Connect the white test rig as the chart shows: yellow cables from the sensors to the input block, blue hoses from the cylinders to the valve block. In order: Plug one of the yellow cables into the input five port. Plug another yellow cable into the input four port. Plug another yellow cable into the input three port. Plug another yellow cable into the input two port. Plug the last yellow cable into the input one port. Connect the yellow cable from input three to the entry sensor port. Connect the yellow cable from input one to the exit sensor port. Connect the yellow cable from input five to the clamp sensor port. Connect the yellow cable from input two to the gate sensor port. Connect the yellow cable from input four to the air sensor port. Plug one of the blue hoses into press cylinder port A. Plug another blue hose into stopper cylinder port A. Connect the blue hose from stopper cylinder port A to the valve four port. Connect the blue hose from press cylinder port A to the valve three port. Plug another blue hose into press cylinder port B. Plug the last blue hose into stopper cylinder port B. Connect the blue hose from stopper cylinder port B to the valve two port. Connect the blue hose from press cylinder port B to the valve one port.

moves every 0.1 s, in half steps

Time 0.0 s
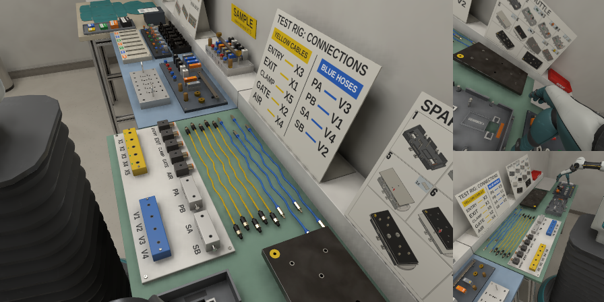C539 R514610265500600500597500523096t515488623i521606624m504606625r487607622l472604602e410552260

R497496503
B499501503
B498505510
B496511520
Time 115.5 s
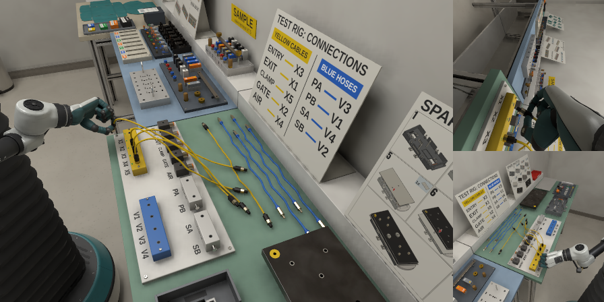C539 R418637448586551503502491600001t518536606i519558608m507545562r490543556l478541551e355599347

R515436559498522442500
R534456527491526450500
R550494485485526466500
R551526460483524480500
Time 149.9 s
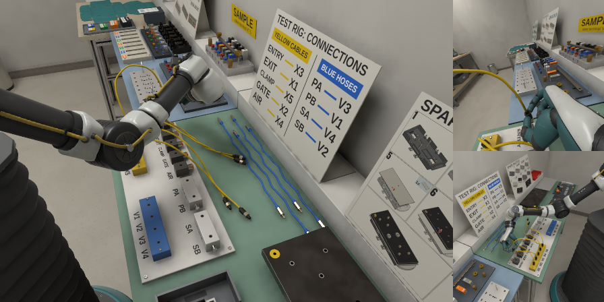C539 R451632468424565504504498600002t518535607i518558609m507545563r490543556l478542551e443598375

R470552501t503521486i505480485
R487540499t502518489i503483488
R494528498500500500500t502514492i503486491m500500499r499501499l500500499
R498514499t501512494i502488494
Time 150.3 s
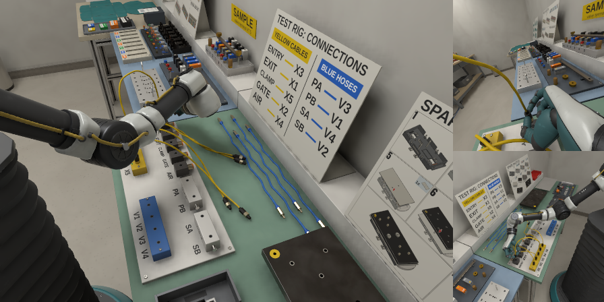C539 R447641468421562504504499600002t518535607i519558609m507545562r490543556l478542551e441599377

Ri501488493
Rl501500500
hold
hold
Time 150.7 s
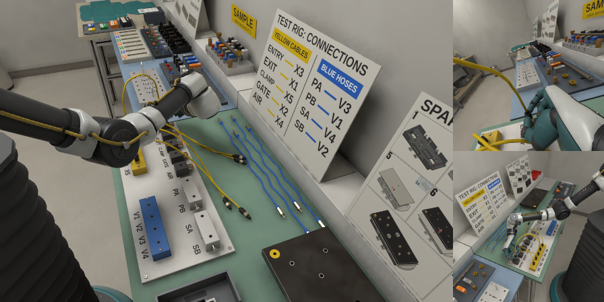C539 R447642469421562504504499600002t517534607i518558609m507545562r489543555l478542550e441598377

hold
hold
R498494496
hold
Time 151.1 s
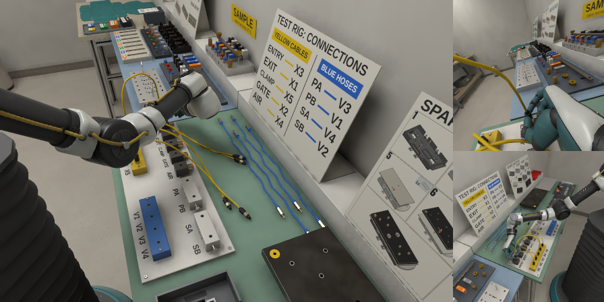C539 R447642468421562504504499600002t517534607i518558609m507545562r489543555l478542550e441598377

hold
hold
hold
hold
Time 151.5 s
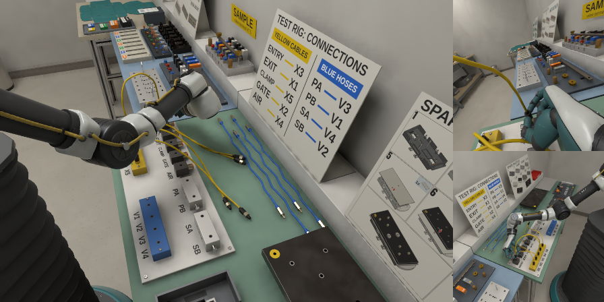C539 R447642468421562504504499600002t517534607i518558609m507545562r489543555l478542550e441599376

hold
R496502499
R493508499500498500500
R493510499
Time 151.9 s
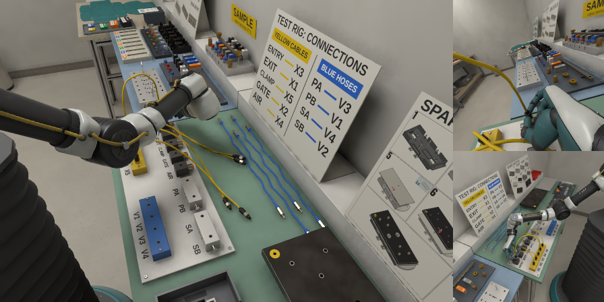C539 R447643468421562504504499600002t517534607i518558609m507545562r489543555l478542550e441598377

R496508499
R497506497
R497504497
R498504499
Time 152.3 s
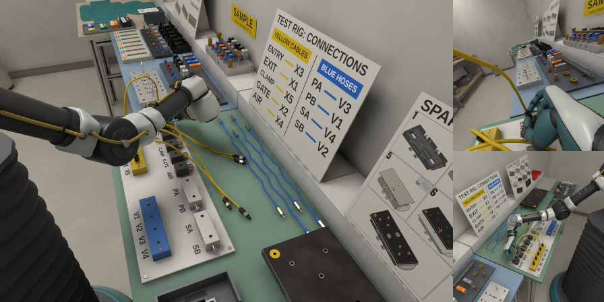C539 R446645468421562504504499600002t517534607i518558609m507545562r489543555l478542550e441598378

hold
R498504499t502513493i503487492m500500501
R500504497t501515491i503485491
Rt501518490i503484490
